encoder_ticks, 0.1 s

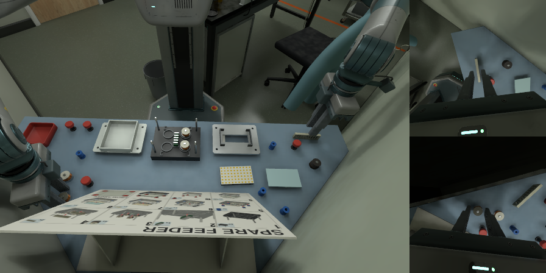R joints 93 27 -108 67 -86 77 -72, 753 -249 22, 3 -8 -100, -93 -38 1, 42. L joints 88 72 -93 108 -92 86 -57, 527 472 60, 0 0 -100, 100 -5 0, 22. Torso joints 639. Base. Camera 921 121 578, -56 1 -83, -1 100 2
3104,2357,816,2814,1073,2922,1224,42,3049,2873,994,3275,998,3023,1395,22,639,0,0,2048

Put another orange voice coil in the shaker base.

3104,2358,815,2814,1073,2922,1224,2,3049,2873,994,3275,998,3023,1395,22,639,0,0,2048
